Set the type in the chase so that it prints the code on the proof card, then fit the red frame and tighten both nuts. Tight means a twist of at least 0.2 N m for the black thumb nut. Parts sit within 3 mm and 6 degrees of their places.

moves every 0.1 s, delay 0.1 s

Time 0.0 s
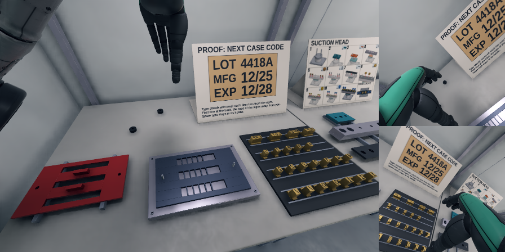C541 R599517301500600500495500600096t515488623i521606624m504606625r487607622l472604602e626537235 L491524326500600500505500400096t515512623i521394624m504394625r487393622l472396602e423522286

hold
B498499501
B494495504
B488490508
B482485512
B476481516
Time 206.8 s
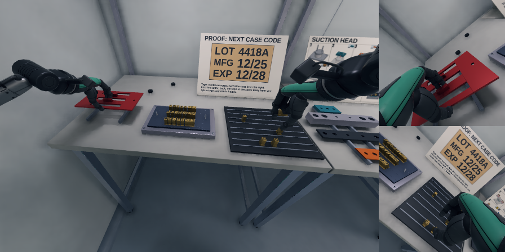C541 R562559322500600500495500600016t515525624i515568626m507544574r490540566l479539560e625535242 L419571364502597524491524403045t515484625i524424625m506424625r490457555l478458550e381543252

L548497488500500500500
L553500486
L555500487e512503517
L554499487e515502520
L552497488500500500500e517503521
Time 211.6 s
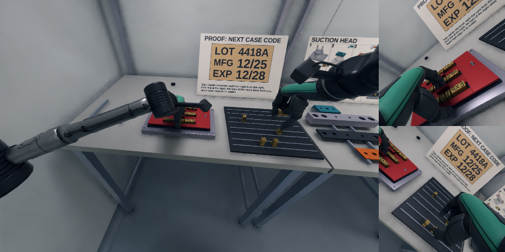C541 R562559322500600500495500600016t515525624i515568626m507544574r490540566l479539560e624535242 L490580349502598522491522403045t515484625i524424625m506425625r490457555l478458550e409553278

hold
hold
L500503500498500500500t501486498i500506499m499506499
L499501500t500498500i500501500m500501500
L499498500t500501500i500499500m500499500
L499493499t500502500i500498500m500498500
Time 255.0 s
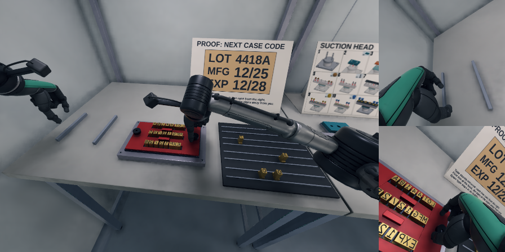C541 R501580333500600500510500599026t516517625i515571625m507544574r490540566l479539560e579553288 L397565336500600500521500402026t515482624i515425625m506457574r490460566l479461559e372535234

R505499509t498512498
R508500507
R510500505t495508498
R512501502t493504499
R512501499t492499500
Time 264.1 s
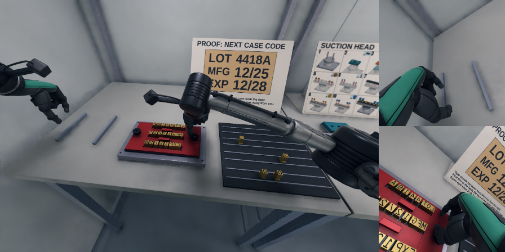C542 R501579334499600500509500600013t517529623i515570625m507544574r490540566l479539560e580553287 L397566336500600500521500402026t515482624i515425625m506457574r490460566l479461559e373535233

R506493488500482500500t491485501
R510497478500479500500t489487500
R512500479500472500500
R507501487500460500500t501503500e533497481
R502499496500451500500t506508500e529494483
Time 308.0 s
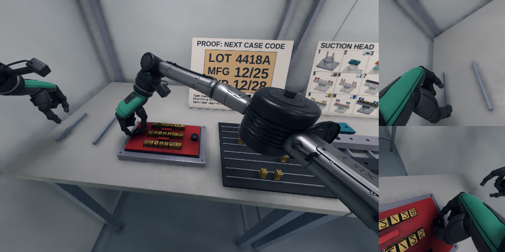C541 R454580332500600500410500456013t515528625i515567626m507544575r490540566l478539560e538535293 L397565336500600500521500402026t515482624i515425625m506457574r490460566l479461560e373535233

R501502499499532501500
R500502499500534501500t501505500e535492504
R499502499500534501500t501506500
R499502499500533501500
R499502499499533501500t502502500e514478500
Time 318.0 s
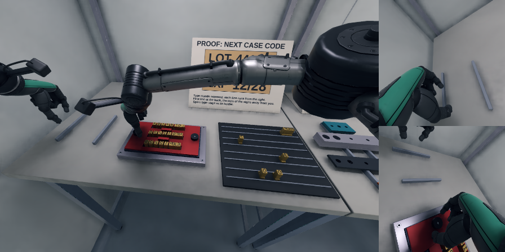C541 R454576333500600500444500583026t514518625i515576625m506544574r490540565l479539558e551514293 L397565336500600500521500402026t515482624i515425625m506457574r490460566l479461560e372535233

R522476498500501500500l500500501e522485496
R537480495e537484494
R548486493500501500500e546489493
R552490493500502500500e550495490
R553492493e548496487
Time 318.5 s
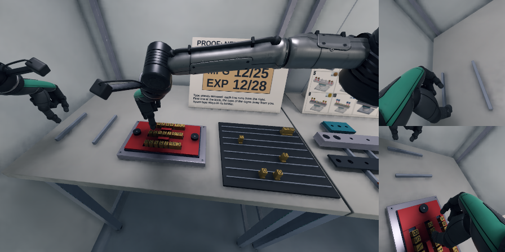C541 R472567330499600501445499584026t514518625i515576625m506544574r490540566l478539559e569508289 L397565336500600500521500402026t515482624i515425625m506457574r490460566l479461560e372535233

R553493492499502499500e548496483
R553492491499502499500e548497479
R554492490
R553492492499502500500
R552492494
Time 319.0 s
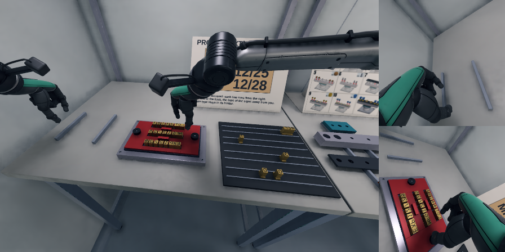C542 R499563326499600500448499586026t514518625i515576625m506544574r490540566l478539559e594508278 L397565335500600500521500402026t515482624i515425625m506457574r490460566l479461560e372535233

R552494493499502499500e541508469
R553495491e540510465
R553493490500502499500e537511462
R552493490
R549494492499502499500
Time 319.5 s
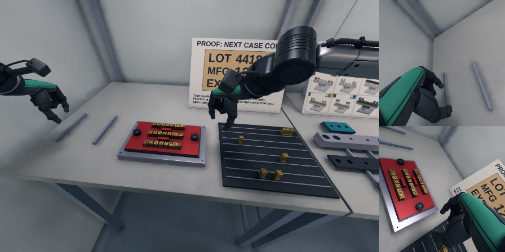C541 R526560322500600501451499587026t514518625i515576625m506544574r490540566l478539559e614515261 L397565336500600500521500402026t515482624i515425625m506457574r490460566l479461560e372535233

R544495494
R536496494499501499500
R529496495500501500500
R522496496
R516497498
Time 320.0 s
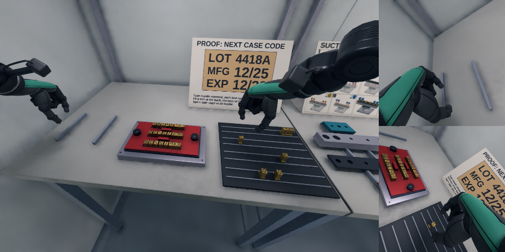C541 R544558319499600500453499588026t514518625i515576625m506544574r490540566l478539559e622522247 L397565336500600500521500402026t515482624i515425625m506457574r490460566l479461560e372535233

R508498499
hold
R500500500
hold
hold
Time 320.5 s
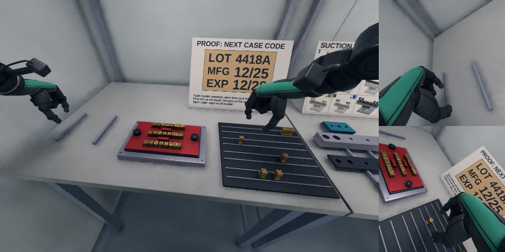C541 R545557319500600500453500588026t514518625i515576625m506544574r490540566l478539559e623523245 L397565336500600500521500402026t515482624i515425625m506457574r490460566l479461560e372535233

hold
hold
hold
hold
hold
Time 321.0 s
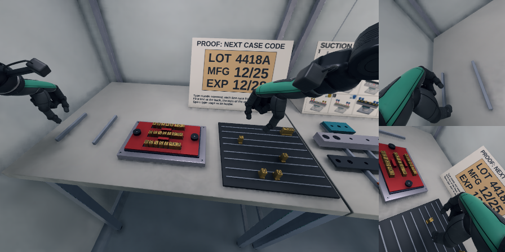C541 R545557319500600500453500588026t514518625i515576625m506544574r490540566l478539559e623523245 L397565336500600500521500402026t515482624i515425625m506457574r490460566l479461560e372535233

done
